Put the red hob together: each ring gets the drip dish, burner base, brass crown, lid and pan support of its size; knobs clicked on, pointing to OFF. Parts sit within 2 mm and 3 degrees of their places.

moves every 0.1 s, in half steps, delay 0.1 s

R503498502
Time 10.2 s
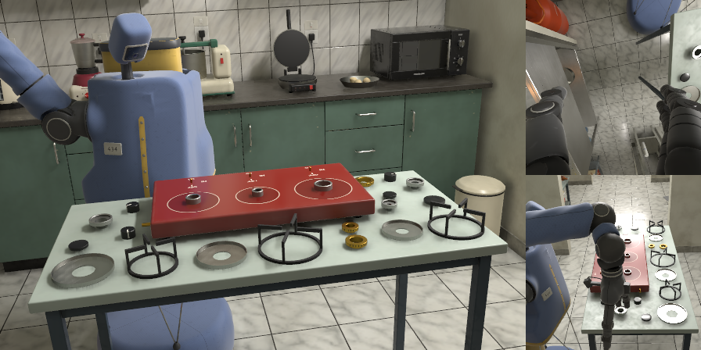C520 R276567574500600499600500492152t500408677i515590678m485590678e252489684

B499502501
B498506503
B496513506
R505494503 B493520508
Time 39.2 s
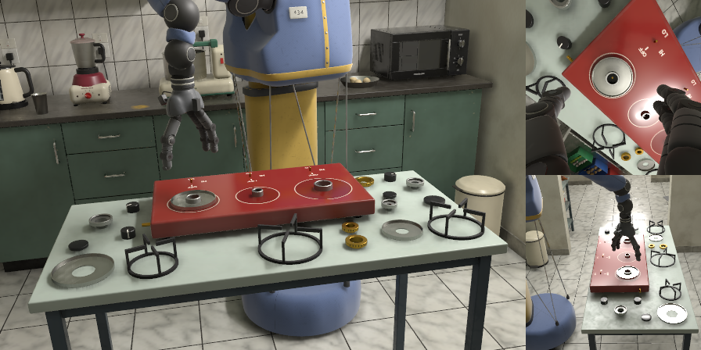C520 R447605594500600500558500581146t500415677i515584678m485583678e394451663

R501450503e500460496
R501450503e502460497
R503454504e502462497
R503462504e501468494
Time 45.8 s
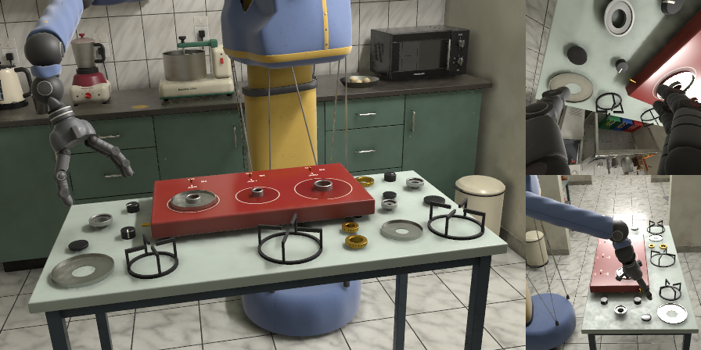C520 R390616570538591482574482565146t500415677i515584678m485583678e358499691

R540520470497494494500e529544461
R536512472496494495500e527536465
R540512474497494496500e530536462
R541508472497494496500e531534460
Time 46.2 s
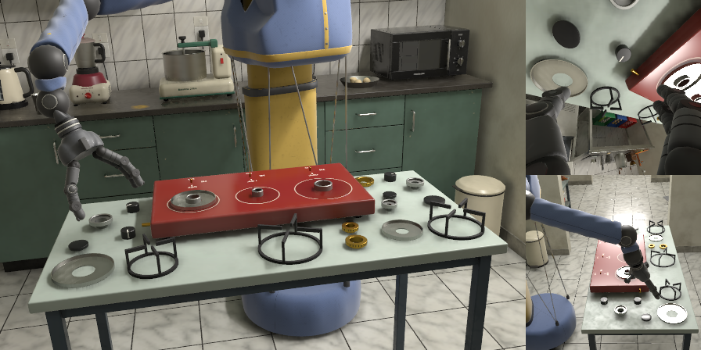C520 R400622562544588483569479569146t500415677i515584678m485583678e363507684

R542504471496494495500e531530458
R541502468495492497500e534526460
R544500467497492498500e538526457
R545496465497492498500e541522456
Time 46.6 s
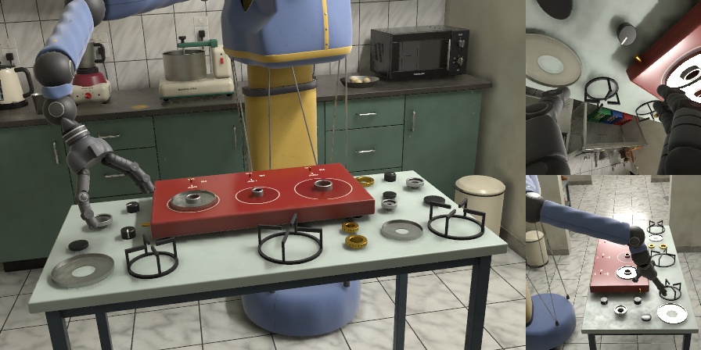C520 R408624555547587483565479574146t500415677i515584678m485583678e368511676

R545492465495492497500e538518457
R542490466494492499500e538514457
R543492469496492500500e541514456
R541492468496492500500e544512454
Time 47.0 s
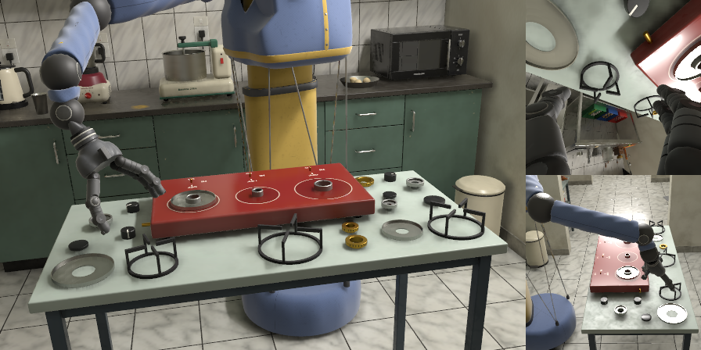C520 R417623547549585483560481578146t500415677i515584678m485583678e374514669

R537496470496492503500e544510454
R535500471498492503500e549508454
R534502473497492505500e550506452
R528502474497492505500e550504452
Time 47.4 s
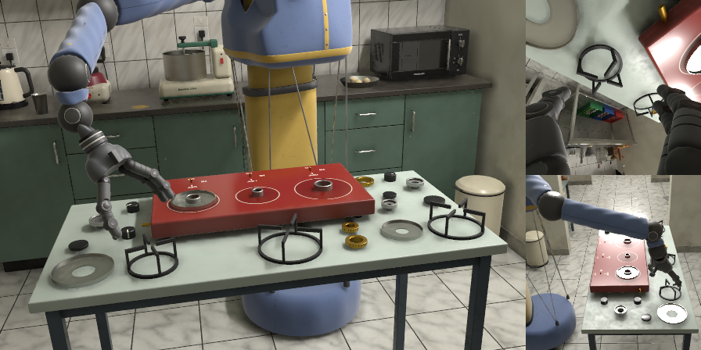C520 R424623540550585485555482581146t500415677i515584678m485583678e382514661

R523504476496492507500e550502452
R523504476498490508500e554502452
R521498475498490508500e554498452
R519494474497492510500e553498454
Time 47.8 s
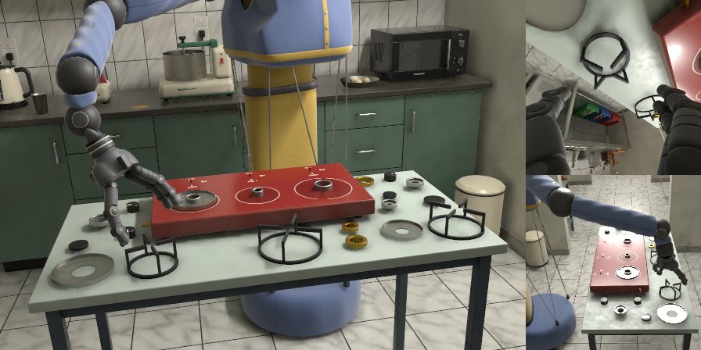C520 R428625534547587486550486585146t500415677i515584678m485583678e390513653

R514490476497494510500e551494458
R506492481499494511500e553492459
R495494484500494512500e555494460
R482494487501498514500e549492461
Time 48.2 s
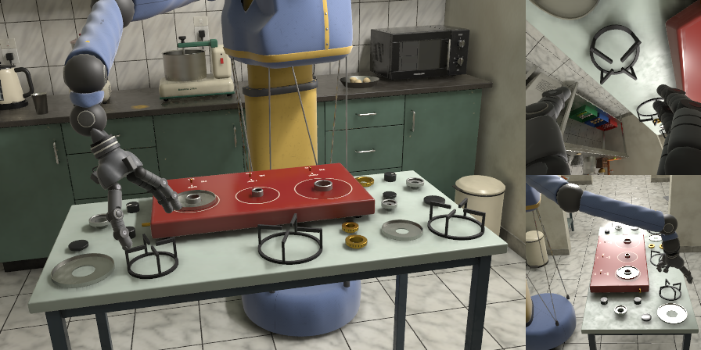C520 R431624528541590488546491588146t500415677i515584678m485583678e397511646

R466496495505500516500e549490466
R454498504506502517500e545490468
R446496506506504517500e543494472
R445492508506506517500e543494472
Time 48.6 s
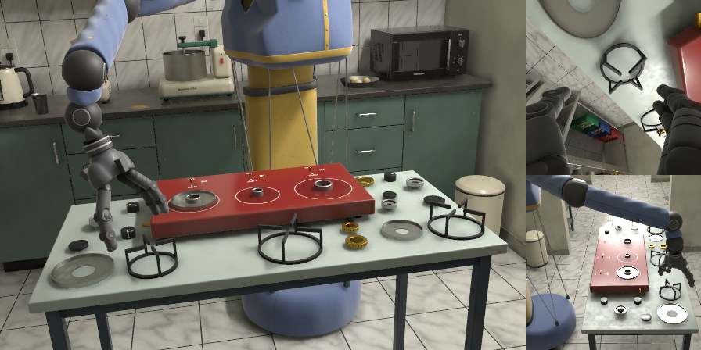C520 R422625526531595492547492588146t500415677i515584678m485583678e403508641

R447492509506506517500e543496472
R447486509506506517500e542494471
R449484508506504517500e543496472
R453480506505504516500e542498473
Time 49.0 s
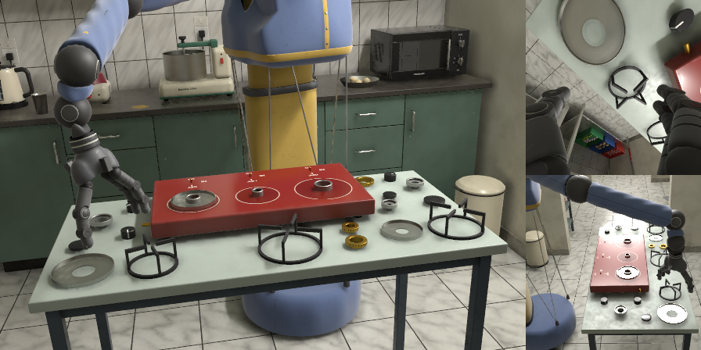C520 R410623527520598495551494586146t500415677i515584678m485583678e406504638

R455478507504504514500e542500473
R457478508504506514500e543500476
R463478509504506514500e541504475
R467476506503504511500e540504477
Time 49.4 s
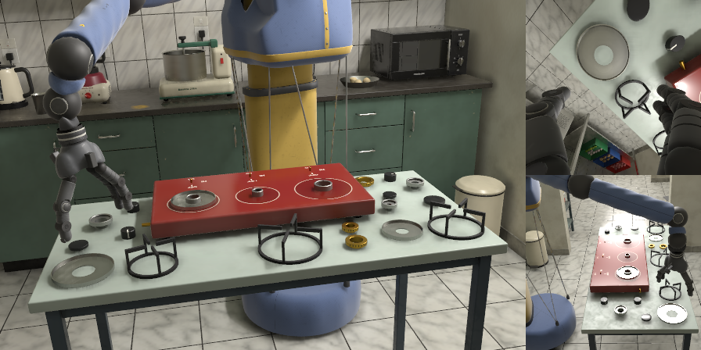C520 R400620528511599498555496584146t500415677i515584678m485583678e409501636

R471478507501502510500
R474478506501504510500
R475480507502504508500
R480482507503502506500
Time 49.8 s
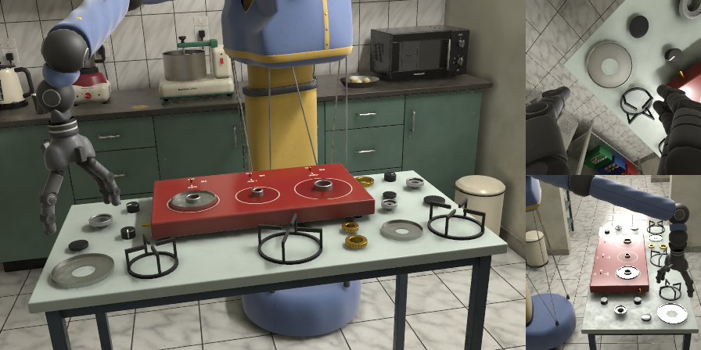C520 R394616528505600499557498582146t500415677i515584678m485583678e410498635

R484484507502502505500
R487486507500502504500
R491488509500502504500
R495490509
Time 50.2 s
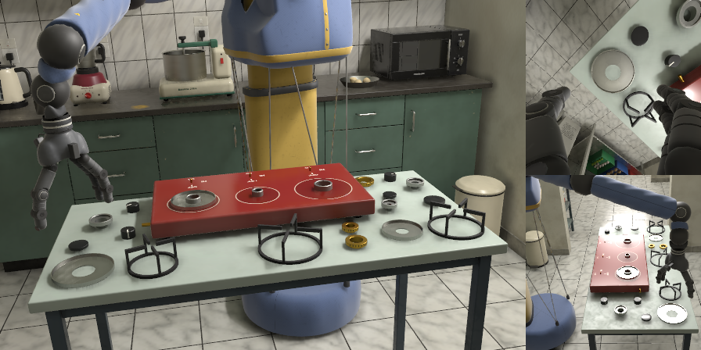C520 R389613528501600500558500581146t500415677i515584678m485583678e412497634

hold
R501496507
hold
hold
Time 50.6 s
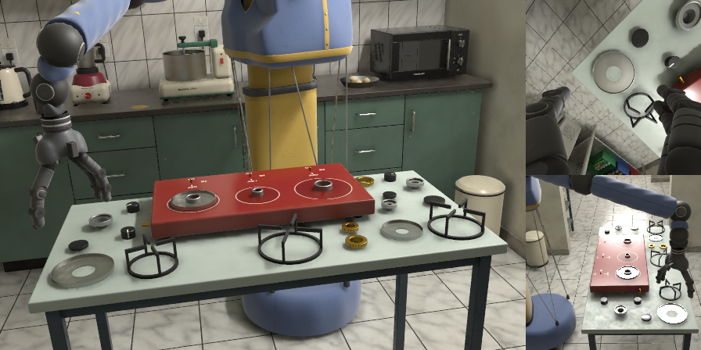C520 R388613528500600500558500581146t500415677i515584678m485583678e412497634

hold
hold
R501496510
R502496513
hold
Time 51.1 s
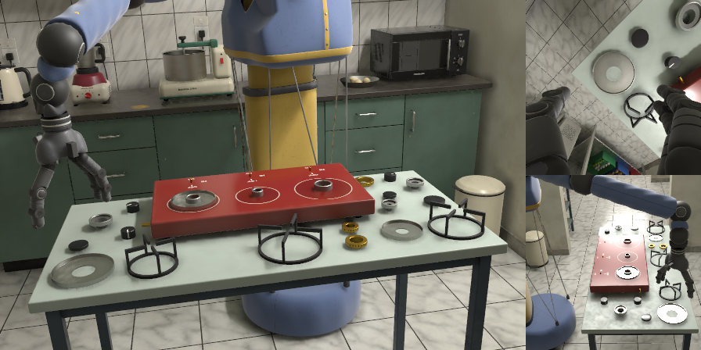C520 R388613528500600500558500581146t500415677i515584678m485583678e412497634

hold
hold
R502506508t500494500i500506500m500506500
R502516508t500493500i500507500m500507500
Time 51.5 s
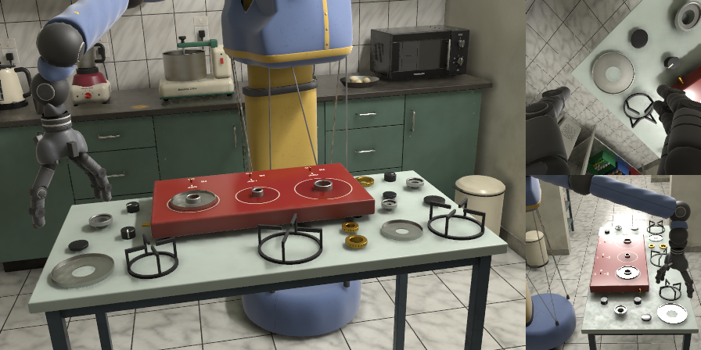C520 R389613529500600500558500581146t500415677i515584678m485584678e411496634

R501528507
R501538507
R500554509
R502562508
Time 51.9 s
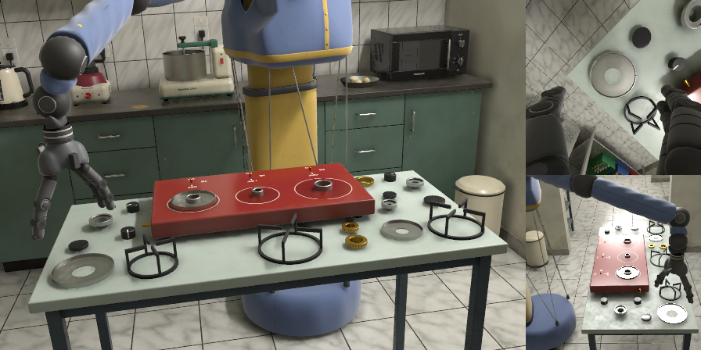C520 R388620529500600500558500581152t500408677i515591678m485590678e413501633

R504566509e558566478
R503564511499500502500e560570479
R506560510e560572483
R505554512e555572487
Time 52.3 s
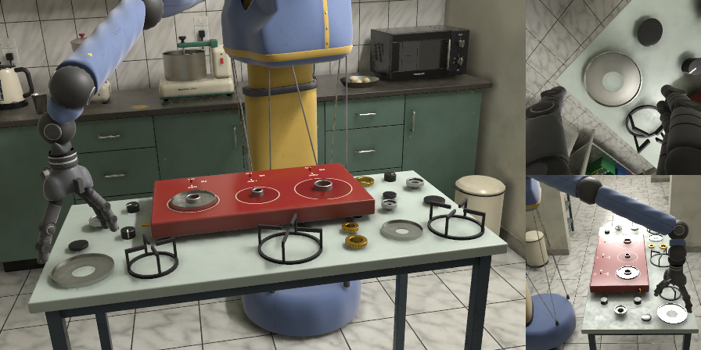C520 R388635529500600501558499581152t500408677i515591678m485590678e421511631

R503542511e557568488
R501532510e553562491
R504520509e543550492
R505510512e532538495
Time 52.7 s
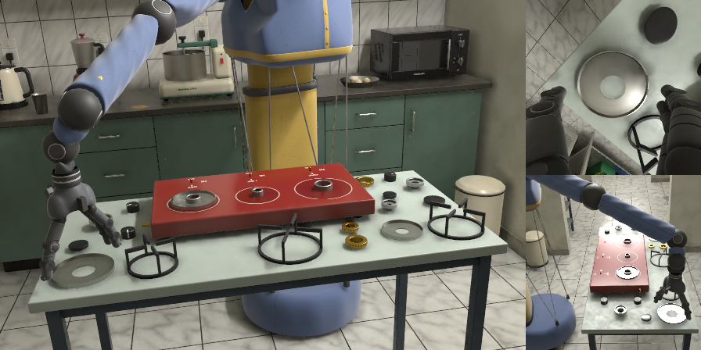C520 R388645529500600501558499581152t500408677i515591678m485590678e428521629

R503500511e522526498
R502496513500500500500e515520497
Re514518499
hold
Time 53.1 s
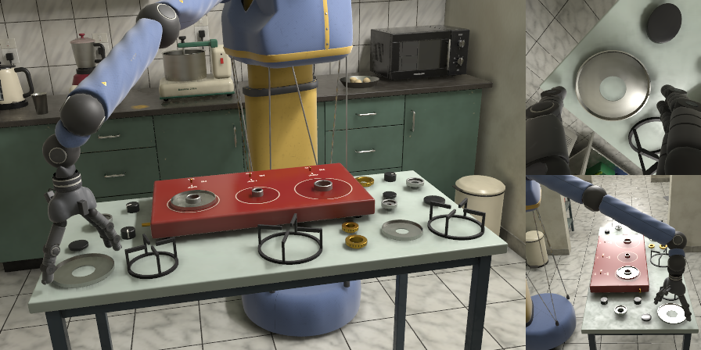C520 R388646529500600501558499581152t500408677i515591678m485590678e430524629

hold
hold
R505494512
R505496512
R504502514
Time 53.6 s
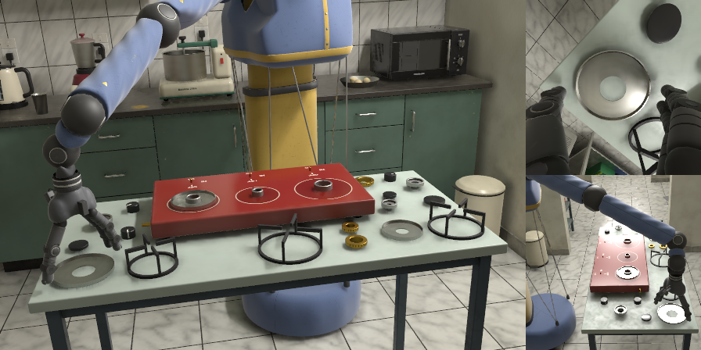C520 R388646529500600501558499581152t500408677i515591678m485590678e431523629

R504506514
R505506512
R503504511
R503504511e511522501
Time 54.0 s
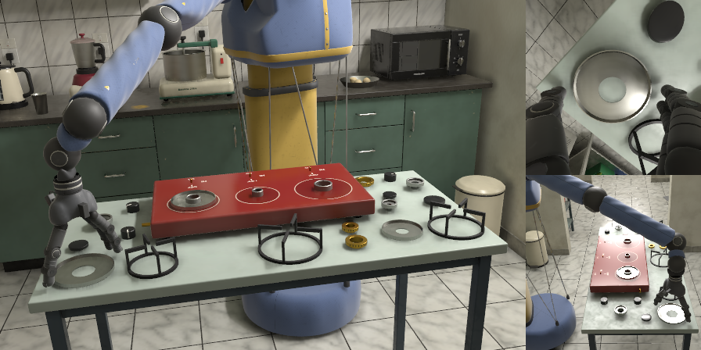C520 R389648529500600501558499581152t500408677i515591678m485590678e432525629

R503504511e503516502
R503504511e503514502
R502504513e508520502
R503506511
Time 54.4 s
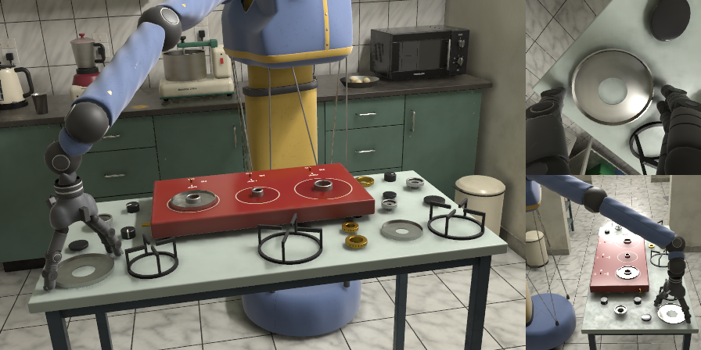C520 R389650529500600501558499581152t500408677i515591678m485590678e431525629

R503504511
R505492512
hold
hold
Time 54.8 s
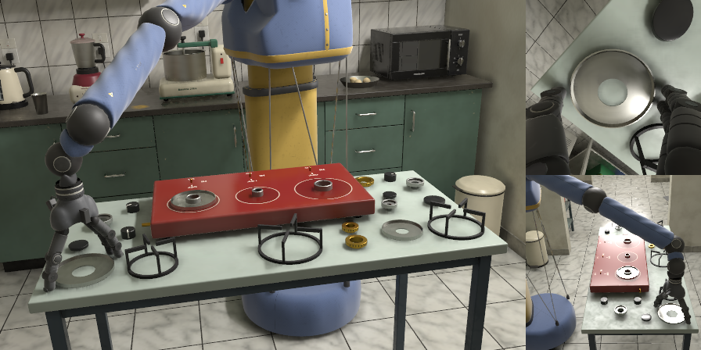C520 R389651529500600500558500581152t500408676i515591678m485591678e431526629

hold
hold
hold
Rt500505500i500494500m500494500
Rt500512500i500487500m500487500
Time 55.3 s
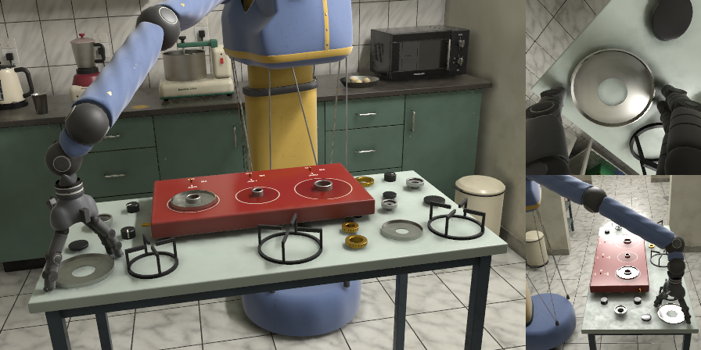C520 R389651529500600501558500581152t500408676i515591678m485591678e430525629

R502494513t500512500i500488500m500488500
Rt500511500i500489500m500489500
Rt500500501i500501500m500495500
Rt500501502i500497501m500498501
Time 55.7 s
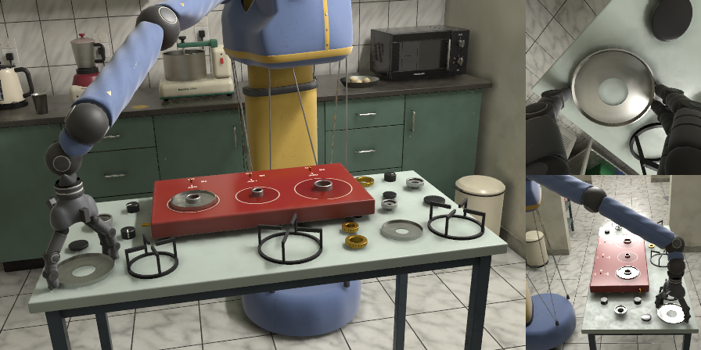C520 R389651529500600501558500581137t500418676i515578678m485577678e430525629

Rt500508503i500492502m500494502
Rt500515504i500487503m500489503
Rt500515503i500488502
Rt500517503i500486502m500487502
hold
R503494511
R503490511
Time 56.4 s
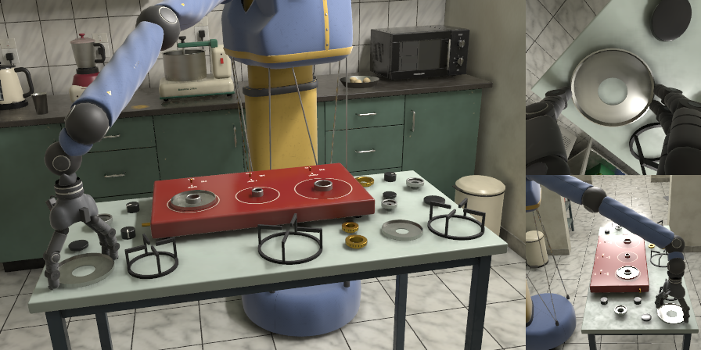C520 R389651529500600501558499581135t500418677i515577679m485576679e430525629

R503482511
R503466511
R502452513
R501440514
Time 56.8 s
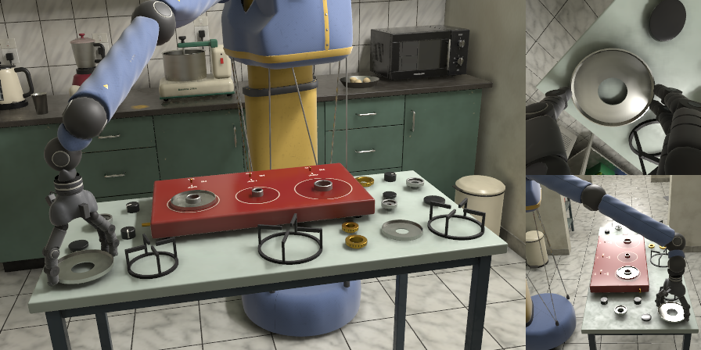C520 R389647529500600500558500581135t500418677i515576679m485575679e428521629

R502430513
R503418511
R508410514
R522412522
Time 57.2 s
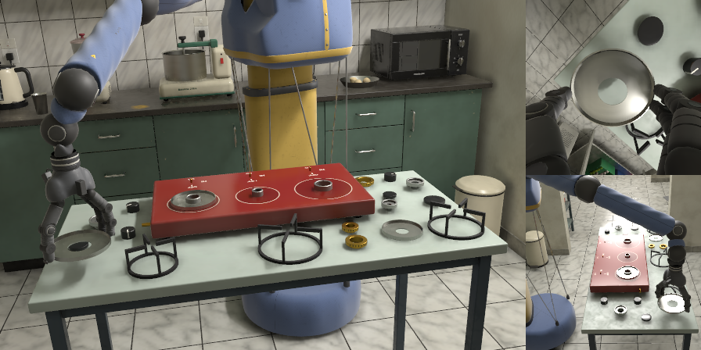C520 R389632529500600500558500581135t500418677i515576679m485575679e417508632

R540426531
R560452540
R574476548
R584490551500500500500
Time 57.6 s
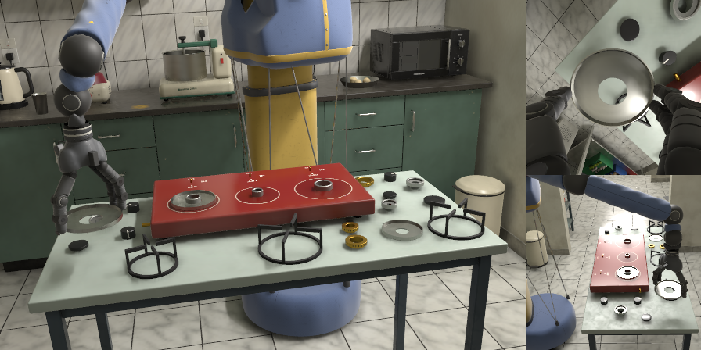C520 R399620535500600500558501581135t500418677i515576679m485575679e404494639

R584494550
R583498549
R583498549
R584498547
